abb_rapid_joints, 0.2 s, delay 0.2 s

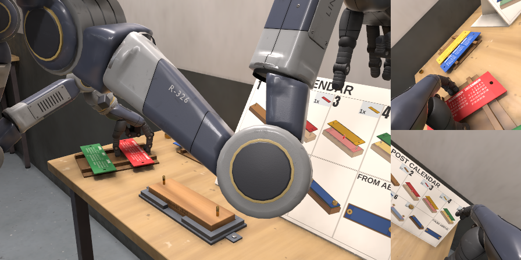R joints 70 67 -27 103 62 -115 2, 411 -427 323, 0 0 -100, 100 0 0, 96, tips 15 -12 123, 24 105 124, 6 106 125, -10 40 66, -22 39 60. L joints -10 -11 17 121 16 -76 -19, 383 196 22, 0 0 -100, -97 25 0, 68, tips 15 -5 125, 24 -88 126, 6 -87 125, -10 -40 66, -22 -39 60. Torso joints 655. Base. Camera -132 -714 441, 60 73 -33, 77 -63 -1
T_ROB_R: MoveAbsJ [69.9,67.0,-27.2,102.6,62.4,-115.2,1.6], vmax, fine, tool0;
T_ROB_R: g_MoveTo 96.0;
T_ROB_R: Set_thumb [15.0,-12.3,123.0];
T_ROB_R: Set_index [23.7,105.4,124.3];
T_ROB_R: Set_middle [5.9,106.1,125.3];
T_ROB_R: Set_ring [-10.2,40.4,65.9];
T_ROB_R: Set_little [-21.6,39.0,59.7];
T_ROB_L: MoveAbsJ [-10.5,-11.1,16.9,121.5,15.6,-75.7,-18.6], vmax, fine, tool0;
T_ROB_L: g_MoveTo 68.2;
T_ROB_L: Set_thumb [15.2,-4.5,124.7];
T_ROB_L: Set_index [23.8,-88.0,125.6];
T_ROB_L: Set_middle [6.0,-87.4,125.3];
T_ROB_L: Set_ring [-10.1,-40.2,66.3];
T_ROB_L: Set_little [-21.7,-39.2,60.0];
Set_torso [654.8];
Set_base [0.0,0.0,0.0];

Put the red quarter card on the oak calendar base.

T_ROB_R: Set_thumb [14.9,-11.9,123.1];
T_ROB_R: Set_index [23.8,105.4,124.3];
T_ROB_R: Set_middle [5.4,106.2,125.3];
T_ROB_R: Set_ring [-10.2,40.4,66.2];
T_ROB_R: Set_little [-21.1,39.2,59.5];
T_ROB_L: g_MoveTo 58.0;
T_ROB_L: Set_thumb [15.2,-8.9,124.7];
T_ROB_L: Set_index [23.8,-81.8,125.6];
T_ROB_L: Set_middle [6.0,-79.7,125.3];
T_ROB_L: Set_little [-21.4,-39.2,60.1];
Set_base [-0.1,0.1,0.0];
